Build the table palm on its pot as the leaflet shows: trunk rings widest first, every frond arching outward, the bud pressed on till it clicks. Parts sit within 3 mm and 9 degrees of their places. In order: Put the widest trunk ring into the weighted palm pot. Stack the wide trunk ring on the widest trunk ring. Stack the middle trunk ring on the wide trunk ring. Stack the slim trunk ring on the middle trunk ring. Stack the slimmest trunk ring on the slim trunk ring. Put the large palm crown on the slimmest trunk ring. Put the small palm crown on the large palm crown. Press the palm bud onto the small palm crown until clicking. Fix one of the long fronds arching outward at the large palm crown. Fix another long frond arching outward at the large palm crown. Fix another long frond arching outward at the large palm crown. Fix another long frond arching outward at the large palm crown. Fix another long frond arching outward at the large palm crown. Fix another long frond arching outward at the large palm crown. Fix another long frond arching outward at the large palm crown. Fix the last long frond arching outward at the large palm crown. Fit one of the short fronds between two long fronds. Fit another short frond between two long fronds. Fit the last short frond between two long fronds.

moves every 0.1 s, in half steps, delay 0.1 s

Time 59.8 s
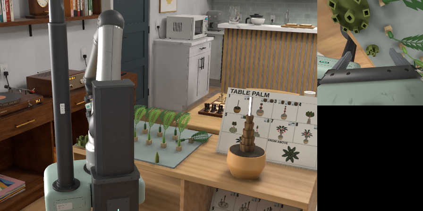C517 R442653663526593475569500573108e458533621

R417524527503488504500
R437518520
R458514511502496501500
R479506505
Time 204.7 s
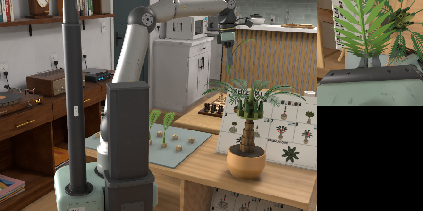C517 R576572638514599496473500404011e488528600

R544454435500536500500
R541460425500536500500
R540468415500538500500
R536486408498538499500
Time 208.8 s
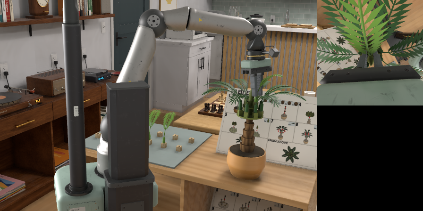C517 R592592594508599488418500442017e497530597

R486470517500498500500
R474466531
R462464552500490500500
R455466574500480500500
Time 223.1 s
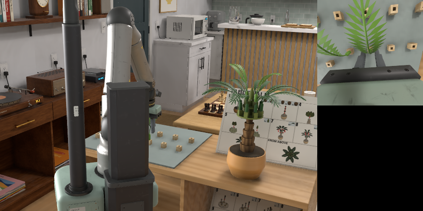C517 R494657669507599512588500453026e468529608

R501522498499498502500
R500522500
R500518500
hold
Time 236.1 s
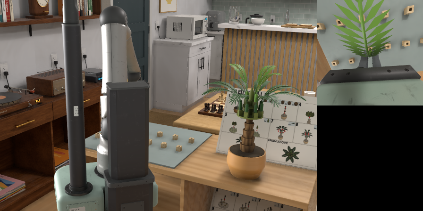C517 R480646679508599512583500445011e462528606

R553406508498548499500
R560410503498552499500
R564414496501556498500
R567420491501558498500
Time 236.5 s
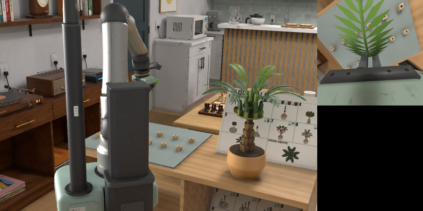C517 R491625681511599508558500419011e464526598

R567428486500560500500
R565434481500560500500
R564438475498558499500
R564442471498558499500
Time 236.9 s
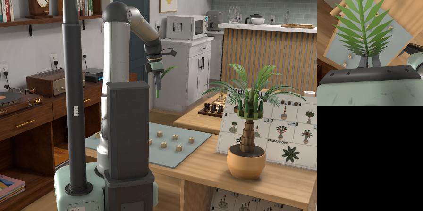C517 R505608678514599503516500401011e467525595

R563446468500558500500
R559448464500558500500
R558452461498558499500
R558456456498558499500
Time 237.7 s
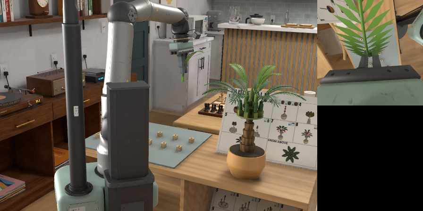C517 R532586660510599490432500427011e471524594

R549470440500558500500
R549472436500558500500
R548474433498558499500
R546478429498558499500
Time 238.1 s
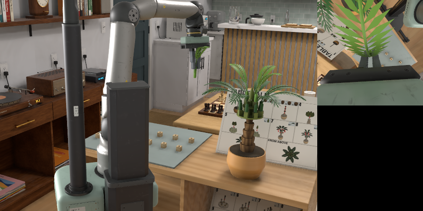C517 R543579647505599486407500464011e473524593

R545480426500558500500
R545484422500558500500
R544488419498558499500
R546494416498558499500
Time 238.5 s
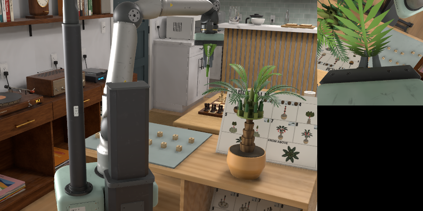C517 R553575630498599485400500509011e476524592

R548498412499558502500
R552504410499556502500
R555512412498554499500
R560524419498550499500
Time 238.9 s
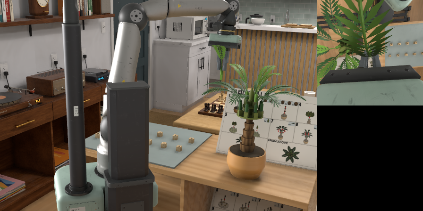C517 R563574611491599487414499551011e481526595

R567534432500544500500
R569542458500536500500
R563544484498526499500
R543538501499514497500
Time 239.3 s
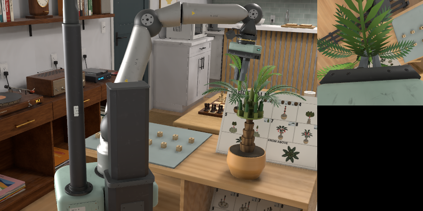C517 R577581596487599491436499577011e495532604

R521530503
R506516501
R503506504500500500500
R499500502
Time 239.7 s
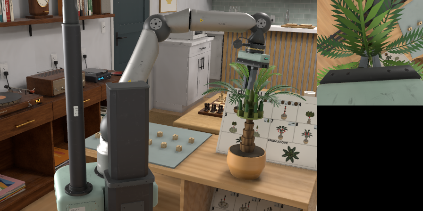C517 R584588596487599491442500581011e501535608

hold
hold
hold
R500502500
R500506500497502501500
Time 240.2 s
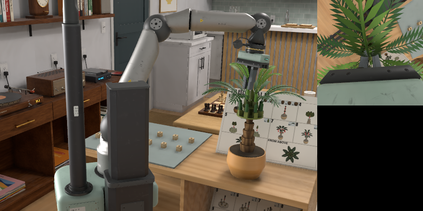C517 R584588596487599491442500581011e501536608

R500510500
R500510500
R498510499
R500510500
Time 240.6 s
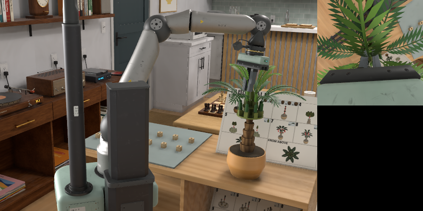C517 R583590596487599490442500582011e501536608

R500510500
R500510500
R500510500
R500510500
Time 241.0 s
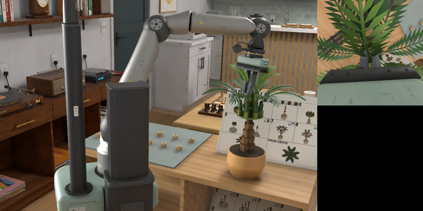C517 R583592596487599490442500582011e501536609

R500510500
R500510500
R500508500
hold
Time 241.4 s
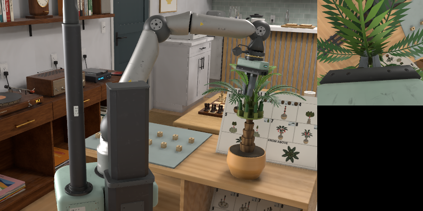C517 R583594596487599490442500582011e501536609

hold
hold
R500500500500500500514
R500500500500500500507
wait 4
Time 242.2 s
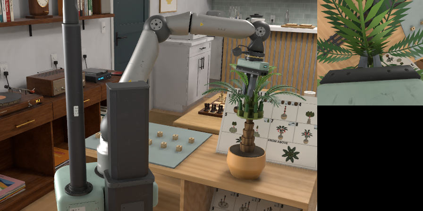C517 R583594596487599490442500582018e501536609

R500490500
R500470500
R504452502501500498500
R512438507500500496500
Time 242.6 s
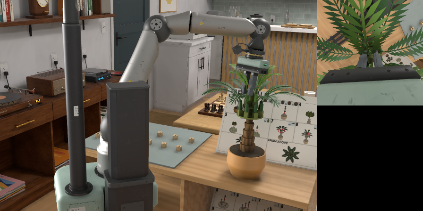C517 R583591596487599490442500582018e501536609

R522426514504500489500
R530416521507500479500
R528408524506500476500
R526410528506500481500
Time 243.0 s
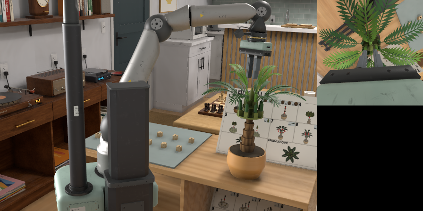C517 R588575599496600493442504582018e501535606

R517426523504500489500
R500446512
R482474495500500500540
R470508472500500500540
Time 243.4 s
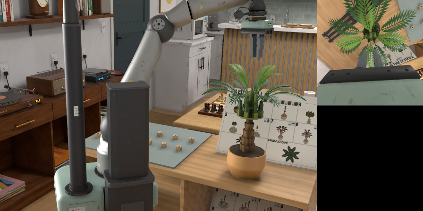C517 R591559603506600496443507582018e504536605

R469526465500500500534
R480524471
R491516484
hold
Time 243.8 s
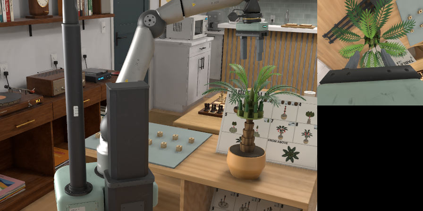C517 R585562597506600496443507582060e496531601

hold
hold
hold
hold
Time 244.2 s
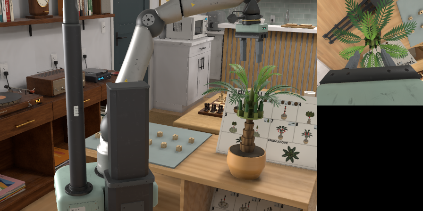C517 R585563597506600496443507582060e495531601

hold
hold
hold
hold
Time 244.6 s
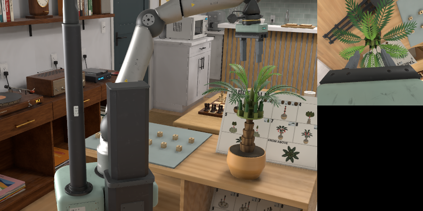C517 R585563597506600495443507582060e495531601

hold
hold
hold
hold
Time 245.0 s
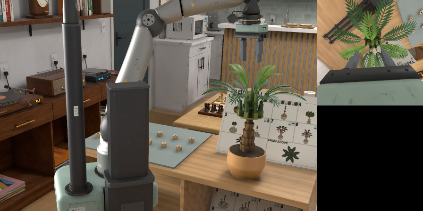C517 R585563597506600495443507582060e495531601

done
